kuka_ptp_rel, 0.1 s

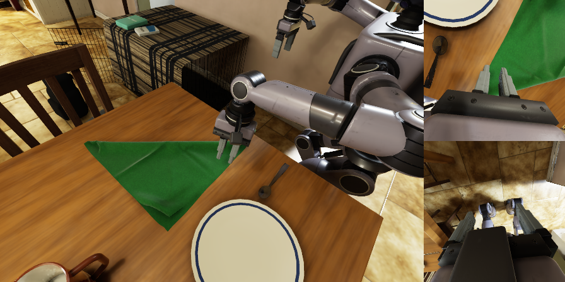R joints 103 6 -85 86 103 -97 81, 403 18 889, 0 0 -100, 0 -100 0, 94. L joints 60 119 -64 114 -88 83 111, 228 590 828, 0 19 -98, 93 36 7, 24. Torso joints 209. Camera 40 888 1278, 42 -51 -75, -73 -68 6

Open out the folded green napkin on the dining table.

L: PTP_REL {A1 -0.59, A2 -0.46, A3 -0.01, A4 -1.88, A5 -1.07, A6 -0.44, A7 -4.91}
